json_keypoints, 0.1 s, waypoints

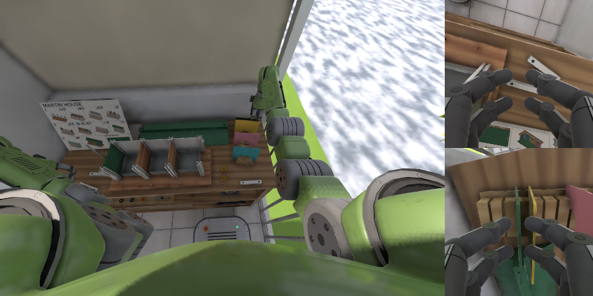R 685 -221 187, 1 5 -100, -99 16 0, 13, tips 18 -15 147, 18 15 147, -18 14 146, -18 -14 147. L 334 641 231, 0 0 -100, -24 97 0, 13, tips 19 14 146, 18 -15 146, -18 -14 146, -18 15 147. Base. Camera 101 -1 836, 50 -3 -86, -5 -100 0
{"right": {"points": [683.8, -227.5, 306.4, 701.0, -223.9, 186.6, 668.3, -218.5, 186.6], "thumb": [18.4, -14.6, 146.7], "index": [18.4, 14.5, 147.0], "middle": [-18.4, 13.9, 146.1], "ring": [-18.4, -14.4, 146.9]}, "left": {"points": [334.1, 641.3, 351.0, 330.1, 657.2, 231.0, 338.1, 625.3, 231.1], "thumb": [18.5, 14.3, 146.2], "index": [18.4, -14.6, 146.4], "middle": [-18.4, -14.5, 146.4], "ring": [-18.4, 14.7, 146.8]}, "base": [0.0, 0.0, 0.000]}

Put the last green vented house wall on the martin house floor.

{"right": {"points": [684.1, -226.9, 287.6, 701.7, -224.3, 167.8, 669.2, -218.5, 167.7], "middle": [-18.4, 12.7, 146.1]}, "left": {"points": [335.4, 641.0, 350.5, 331.4, 657.0, 230.5, 339.4, 624.9, 230.5], "index": [18.4, -14.6, 146.5], "middle": [-18.4, -15.0, 146.7], "ring": [-18.4, 14.8, 146.0]}, "base": [-0.2, -0.1, -0.001]}
